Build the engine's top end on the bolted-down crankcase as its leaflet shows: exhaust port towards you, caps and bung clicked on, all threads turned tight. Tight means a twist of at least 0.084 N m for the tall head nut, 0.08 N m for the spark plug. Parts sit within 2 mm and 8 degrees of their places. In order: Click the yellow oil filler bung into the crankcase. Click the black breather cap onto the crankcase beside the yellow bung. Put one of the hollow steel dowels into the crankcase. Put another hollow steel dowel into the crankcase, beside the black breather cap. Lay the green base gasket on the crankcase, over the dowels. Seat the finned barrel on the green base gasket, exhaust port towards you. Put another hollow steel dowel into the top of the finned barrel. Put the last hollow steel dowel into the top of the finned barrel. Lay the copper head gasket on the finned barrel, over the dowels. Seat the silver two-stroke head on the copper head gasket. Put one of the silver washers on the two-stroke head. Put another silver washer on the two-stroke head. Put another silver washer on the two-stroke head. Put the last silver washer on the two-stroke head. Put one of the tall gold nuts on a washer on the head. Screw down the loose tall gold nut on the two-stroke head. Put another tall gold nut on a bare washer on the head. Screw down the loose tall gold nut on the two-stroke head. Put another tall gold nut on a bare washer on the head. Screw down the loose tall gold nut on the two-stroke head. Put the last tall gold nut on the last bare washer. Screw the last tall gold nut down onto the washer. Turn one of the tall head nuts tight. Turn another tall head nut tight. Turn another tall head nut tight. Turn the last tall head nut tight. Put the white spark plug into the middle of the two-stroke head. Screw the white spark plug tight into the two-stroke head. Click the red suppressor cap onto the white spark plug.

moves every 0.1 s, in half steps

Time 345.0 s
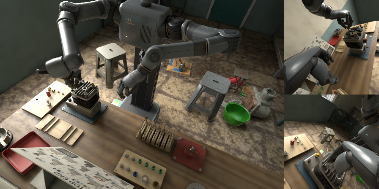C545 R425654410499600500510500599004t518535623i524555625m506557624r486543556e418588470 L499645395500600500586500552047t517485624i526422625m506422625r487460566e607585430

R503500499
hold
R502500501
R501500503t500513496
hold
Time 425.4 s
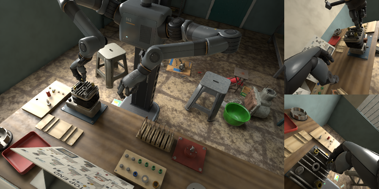C545 R433655425520598491410522538004t517537624i524557624m506558625r487542557e404569492 L499645395500600500586500552047t517485624i526422625m506422625r487460566e607585430

R500498500500524500500
R500498500501522498500
R501498498501522498500e514484491
R508504501503520499500e558432480
R502500501500522500500e591400478
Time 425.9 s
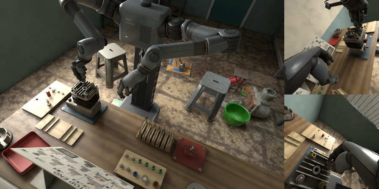C545 R433656425518598487420522556004t517537624i524557624m506558624r487542557e410563488 L498645396500600500586500552047t517485624i526422625m506422625r487460566e607585430

R499498502500526500500e584420484
R499498502500526500500e568450486
R497498501500518500500e549468490
hold
hold
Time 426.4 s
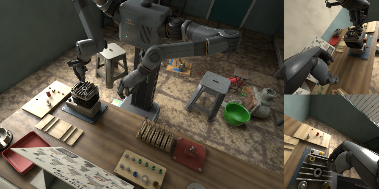C545 R433655425515598484431522569004t517537624i524557624m506558625r487542557e426550485 L499645395500600500586500552047t517485624i526422625m506422625r487460566e607585430

hold
R497500503500500500500t502514495i499493497m500492496
R494500504500492500500t501505499i500498499m500497499
R495500502500452500500t500499500i500501500m500501500e497490514
R494500500502408501500i500502500m500502500
R496500499502386501500t500499499i500503500m500503500
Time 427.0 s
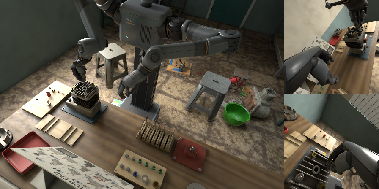C545 R433655425519598490411522541008t517533624i524558624m506559625r487542557e425548488 L499645395500600500586500552047t517485624i526422625m506422625r487460566e607585430

R501502498501382498500t500500499i500503500m500503500e434516551
R504502500501380498500t500496499i501506500m500506500r500499501e397550564
R504500501500382500500t499494499i501506500r500499505e396564571
R502500501498382499500t500495500e420556571
R504500500498380499500r500499506e440546569
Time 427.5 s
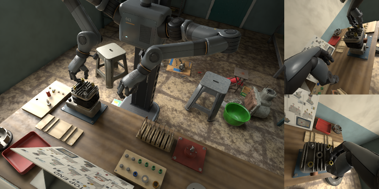C545 R433656425518598511417521448019t517529623i525564624m506565624r487541560e404558504 L498645396500600500586500552047t517485624i526422625m506422625r487460566e607585430

R506498500498380499500r500499505
R504498500500384500500
R502500501500396500500t500501500r500500502
R499500502498406499500r500500501e496502516
R499498502498412499500r500500501e494508509
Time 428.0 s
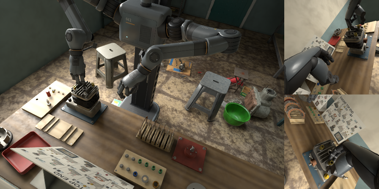C545 R433656426497598520511520403021t517528623i525566624m506565624r487540566e398563514 L498645396500600500586500552047t517485624i526422625m506422625r487460566e607585430

R502498501500414500500e485530500
R501500503503414499500e475552497
R499500502503408499500e474568490
R499500504500398500500e480568479
R499500504500392500500
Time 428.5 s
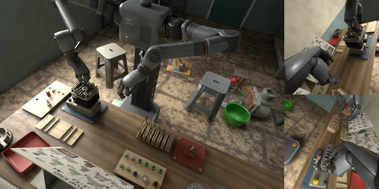C545 R432656426482598511581521445021t517528623i525566624m506565624r487540567e393577512 L498645396500600500586500552047t517485624i526422625m506422625r487460566e607585430

R499500504502386501500
R500500504502382501500
R499500504502382501500e517520440
R497500503502382501500
R496500500501382503500e524510445
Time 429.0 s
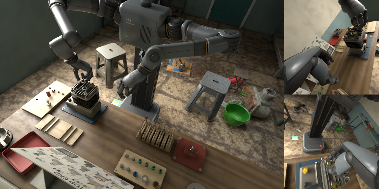C545 R432656426481598491591521536021t517528623i525566624m506565624r487540567e395584498 L499645395500600500586500552047t517485624i526422625m506422625r487460566e607585430

R496500500503384503500
R496500500503382503500e525496458
R496500500501382503500
R496498499501382503500e514494480
R496500499501404503500
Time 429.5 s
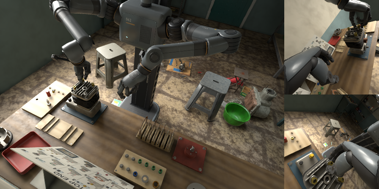C545 R432656426502598479498521598021t517528623i525566624m506565624r487540567e401584489 L499645395500600500586500552047t517485624i526422625m506422625r487460566e607585430

R498500499500450504500
hold
hold
R500496500t500502500m500498500
R501494498t500504500i500497500m500495500
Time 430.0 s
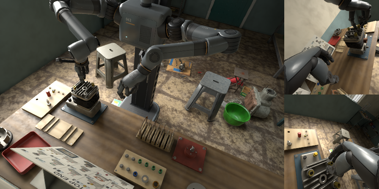C545 R432656426505598480476521595021t517528623i525566624m506565624r487540567e401584488 L499645395500600500586500552047t517485624i526422625m506422625r487460566e607585430

Rt500504500
R500498500498508499500t500504500i500497500m500495500
R502500501498548499500t500504500i500497500m500495500
R502500501500590500500t500504500i500497500m500495500e494500509
R502500501500612500500t500504500i500497500m500500499
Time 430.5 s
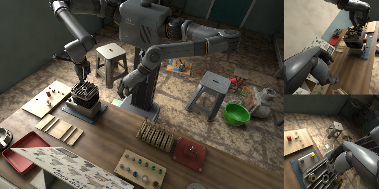C545 R432655426498598478510522597009t517534624i525561624m506558625r487540567e401584489 L499645395500600500586500552047t517485624i526422625m506422625r487460566e607585430

R502500501500616500500t500499500i500496501m500501500e485494526
R502502501498616499500t500503499i500501500m500497499
R502502501498618499500t501511497i500497499m500492498r500500498e478490545
R502500501498618499500t502518494i500494497m500489496r500500497
R501500498498616499500t502520493i499492497m500488495e480480556
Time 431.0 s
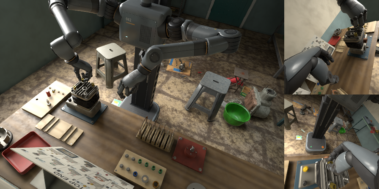C545 R432655426479597492591522534006t517536623i525558624m506559626r487540565e396582499 L499645395500600500586500552047t517485624i526422625m506422625r487460566e607585430

R501502498499616497500m500487494r500500497
R501500498498616499500r500500497e488474558
R501500498498610499500
R499500497498606499500r500500497
R499500497497600501500
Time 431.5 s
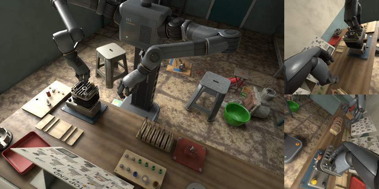C545 R433655426483598511580521444005t517536623i524557623m506559626r487540561e393576513 L499645396500600500586500552047t517485624i526422625m506422625r487460566e607585430

R498500499497596501500e502478527
R498500499498594499500i500495498m500487494r500501498
R499500497500594500500
R498500499500596500500
R498500499500604500500m500486493r500501498
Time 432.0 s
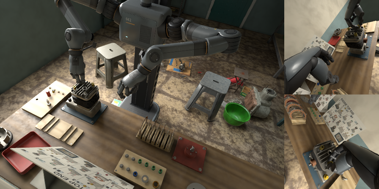C545 R433655426500598520497520402005t517536623i524557623m506559626r487541558e393573516 L499645395500600500586500552047t517485624i526422625m506422625r487460566e607585430

R496500499500612500500e510496465
R496500499500616500500
R496500500500618500500e521490442
R496500500498618499500
R496500500500618500500e530492436
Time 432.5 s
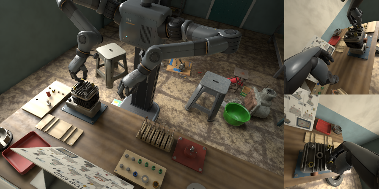C545 R433655425519598508412521458005t517536623i524557623m506558625r487542556e397572503 L499645395500600500586500552047t517485624i526422625m506422625r487460566e607585430

R497500501500616500500
R497500503500614500500
R497498501500584500500e520498465
R498498499500548500500
R498498499500526500500
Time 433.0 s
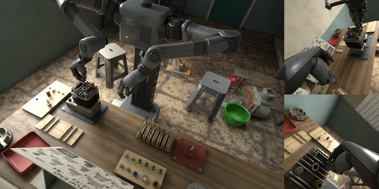C545 R433655425518598491410520538004t516536623i524557623m506556624r487542556e403571492 L499645395500600500586500552047t517485624i526422625m506422625r487460566e607585430

R498498499499522497500
R498498499499522497500e506494496
R498498499498522499500e516478491
R506504500501520498500e555430481
R500502500501520498500e592390479
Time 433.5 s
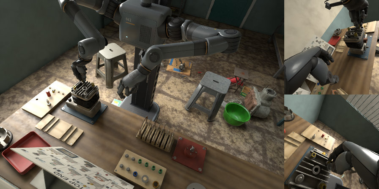C545 R433656425517598488420521556003t517537623i525558623m506556624r487542556e409564488 L498645396500600500586500552047t517485624i526422625m506422625r487460566e607585430

R496498500500522500500m500490495r500501500e584414484
R497498501500524500500e563448488
R496498500498520499500e553464491
R495498502498512499500t501512496i500496499m500493497
R496498500t501514495i500496499m500492496
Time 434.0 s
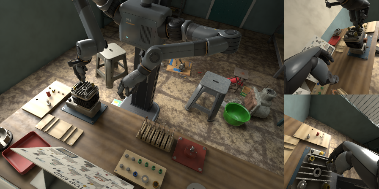C545 R434655425515598484431522569004t517537623i525558624m506556624r486543556e426550485 L499645395500600500586500552047t517485624i526422625m506422625r487460566e607585430

Rt502516494i500495499
Rt502518493i500493498m500490495
Rt501513496i500495499m500493497
R493500501t500504499i500499499m500498499
R492502503499488502500t500499500i500501500m500501500
R491502501500446500500t500499500i500502500m500502500e497488514
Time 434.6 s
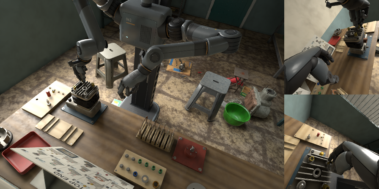C545 R433655425516598486425521563007t516533624i525558624m506555624r486543556e426550485 L499645395500600500586500552047t517485624i526422625m506422625r487460566e607585430

R494502498502404501500t500500499i500503500m500503500e489482528
R497500497502386501500t501500499i500504500m500504500
R503502499503382499500t501497499i501507500m500509500r500499502e427522553
R504502500501382498500t500496499i500505501m500508500r500499505e396552566
R503500499499380497500i500502501m500505500r500499505e400562572
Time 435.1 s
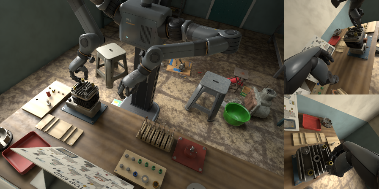C545 R433655425520598506405520476018t517530623i525565624m506564624r487542558e413553497 L499645395500600500586500552047t517485624i526422625m506422625r487460566e607585430

R503498499499382497500t500498500r500499505e422552570
R506500500501382498500i500499500r500499505e439548566
R506500500500382500500i500501500r500499505
R504498500498384499500i500501500
R504498501499394497500e488508530
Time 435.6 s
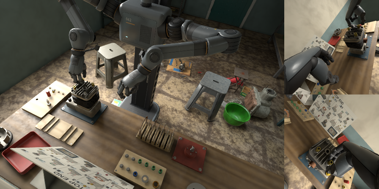C545 R433655426501598521488521403022t517527623i525566625m506565624r487540566e398563512 L499645395500600500586500552047t517485624i526422625m506422625r487460566e607585430

R502500501501404498500
R500498500500410500500
R502500501501412498500e482536502
R502498501501412498500e472560500
R499500504501406498500e471574491
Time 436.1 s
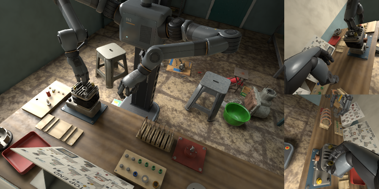C545 R433655426487598516559521422022t517527623i525566625m506565624r487540567e395570514 L499645395500600500586500552047t517485624i526422625m506422625r487460566e607585430

R497500503500398500500e481566477
R499500504502392501500
R499500504502386501500
R499500502503384499500
R497500501502382501500e520516439
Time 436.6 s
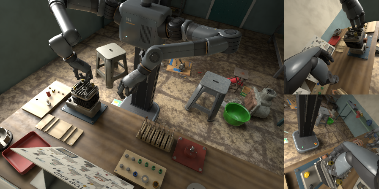C545 R432656426480598494596521520022t517527623i525566625m506565624r487540567e394582503 L499645395500600500586500552047t517485624i526422625m506422625r487460566e607585430

R497500503502382501500
R495498502504382501500
R495500502503382503500e525502454
R496500500501384503500e523492464
R496498499501384503500
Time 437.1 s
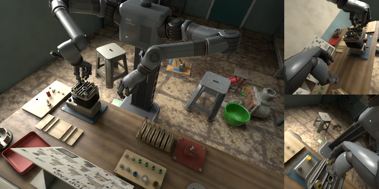C545 R432656426496598479525521595022t517527623i525566625m506565624r487540567e399584491 L499645395500600500586500552047t517485624i526422625m506422625r487460566e607585430

R494498498501384503500e511498483
R496500499501414503500
R498500499501460503500
hold
R498500499499500502500
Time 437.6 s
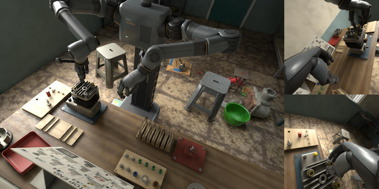C545 R432656426505598480475521595022t517527623i525566625m506565624r487540567e401584488 L499645395500600500586500552047t517485624i526422625m506422625r487460566e607585430

Ri500499500
Rt500504500i500495500m500495500
R501500498499502502500
Ri499495500m500495500
R503500499498502499500t500503500i499495500m500495500
R502500501498532499500t500503500i499495500m500495500
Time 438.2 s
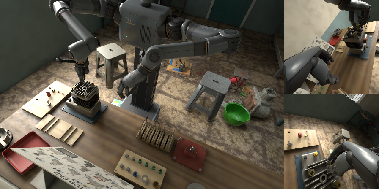C545 R432656426505598479476522595012t517531623i525560625m506560625r487540567e401584488 L499645395500600500586500552047t517485624i526422625m506422625r487460566e607585430

R501500503498578499500i499494500m500500499e499496504
R502500501498606499500t500503500i499494499m500501499
R503498499500614500500t500501500i500499499m500498499
R504500500499616497500t501507498i500496498m500493498r500500499e484492530
R504500500499618497500t501514495i499493497m500489497r500500497
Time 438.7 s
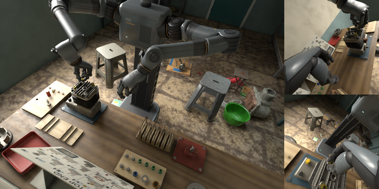C545 R432656426488598482553522582008t517534623i524556625m506560625r487540567e398583493 L498645395500600500586500552047t517485624i526422625m506422625r487460566e607585430

R505498498498616499500t502517493i499490496m500488495
R503500497498616499500t501516494r500500497e479484554
R502500494498616499500m500488494r500500497
R500498494497618501500
R499498493497612501500i499494498m500488495r500500497e491474555
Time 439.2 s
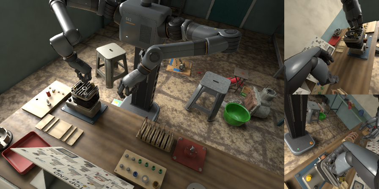C545 R433656427479598504595522478004t518536623i524553623m506559625r487541562e393579507 L499645396500600500586500552047t517485624i526422625m506422625r487460566e607585430

R497500492497606501500r500500497
R496498494497602501500
R494498493497598501500m500487494r500501497
R493500495497594501500e501484520
R493500495497594501500
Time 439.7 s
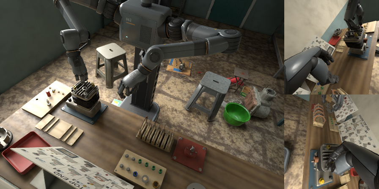C545 R433656426492598519537521409004t518536623i524553624m506559625r487541557e393574516 L499645396500600500586500552047t517485624i526422625m506422625r487460566e607585430

R493498497497596501500t500516494i499493497r500501499
R492498499499602502500
R492500499500610500500e507496471
R491498501499616502500e513492456
R490498503499618502500e520492445
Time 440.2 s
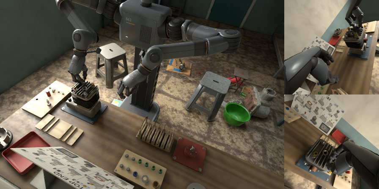C545 R433656425512598517445520419003t517536623i524552624m506559625r486542557e394573510 L499645395500600500586500552047t517485624i526422625m506422625r487460566e607585430

R492498503500616500500e524492441
R491498505500616500500
R493498506499616502500e528494440
R495498507500618500500e530496445
R497498507500600500500i500495498m500487493e525498458
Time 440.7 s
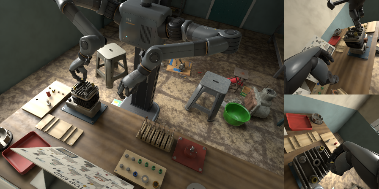C545 R433656425520598499402520502003t517536623i524552623m506559625r486542557e401572495 L499645395500600500586500552047t517485624i526422625m506422625r487460566e607585430

R500498506500564500500
R500496504500538500500
R502498505498528499500
R504498506500526500500e531456487
R506502507501526498500e581394476
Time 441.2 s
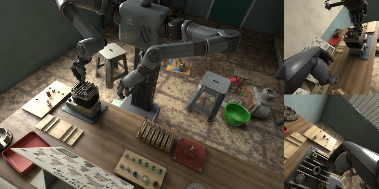C545 R432656425517598488418521553003t517535623i524552623m506559625r486542557e406569489 L498645395500600500586500551047t517485624i526422625m506422625r487460566e607585430

R504500506500528500500e607382476
R502498505500528500500e596416480
R500496504498524499500e574448487
R500496504498514499500
hold
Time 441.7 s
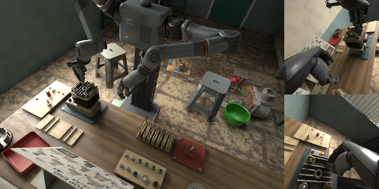C545 R433656425515598484431522569003t517536623i524552623m506559625r486542557e427550484 L499645395500600500586500552047t517485624i526422625m506422625r487460566e607585430

hold
hold
R500498504t500511497i500498499m500490496
R498500506500490500500t500502499i500499500m500498499
R498500506500450500500t500499500i500501500m500501500
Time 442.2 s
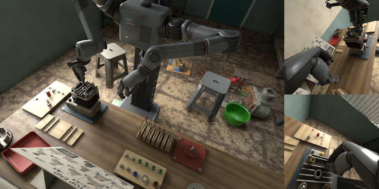C545 R432656425515598485427521565005t517534623i524552624m506558625r486542557e427550484 L499645395500600500586500552047t517485624i526422625m506422625r487460566e607585430

R499500504500406500500t500499500i500502500m500502500e491482529
R499500502502386501500t500499500i500502500m500503500e474488539
R504502501503380499500t499499499i500503500m500504500e424522551
R504502501501380498500t499496499i501510500m500506500r500499502e392554565
R503500499501380498500t499495500i501512500m500504500r500499505e405556570
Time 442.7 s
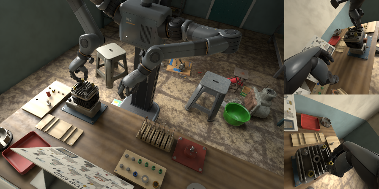C545 R433656425519598507407521468016t517530623i525560624m506564625r487542558e412553496 L499645396500600500586500552047t517485624i526422625m506422625r487460566e607585430

R504500500500380500500t499495500i501512500r500498506e422556572
R507500499500380500500t500499501i500504501r500498506
R508500501501384498500r500499505
R506498500501384498500r500500504e467530549
R504498501498394499500t500501500
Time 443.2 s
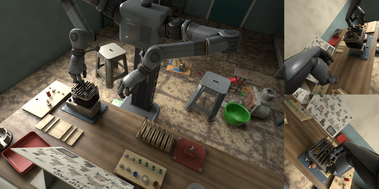C545 R433656426504598521474521406022t517527624i525566625m506565625r487540565e398563512 L499645396500600500586500552047t517485624i526422625m506422625r487460566e607585430

R499500502498402499500i500499500
R501500503501408498500
R502500501501410498500e492518499
R504500500500412500500e481544494
R501500503502408501500e474568490
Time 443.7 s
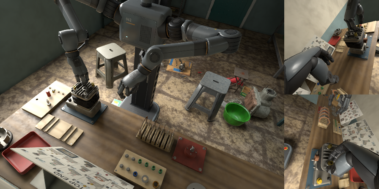C545 R433656426485598515562521424021t517528623i525565625m506565625r487540566e395569514 L499645395500600500586500552047t517485624i526422625m506422625r487460566e607585430

R496500505502400501500
R496500505503394499500
R501498503503386499500
R501500503502384501500
R499500502502382501500e517522442
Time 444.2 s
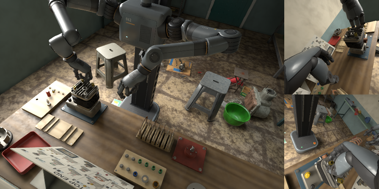C545 R432656426478598497598522504021t517528623i525565625m506565625r487540566e394581504 L499645395500600500586500552047t517485624i526422625m506422625r487460566e607585430

R497500503504382501500
R495500502504382501500e524510445
R496502500501382503500
R496500499501382503500e524494460
R496500500503384503500
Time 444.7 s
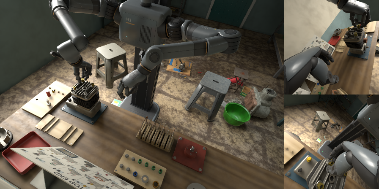C545 R432656426495598479529522593021t517528623i525565625m506565625r487540566e399583491 L499645395500600500586500552047t517485624i526422625m506422625r487460566e607585430

R496498499501384503500e514494480
R496500499501406503500
R498498499500452504500
hold
R498500499499498502500
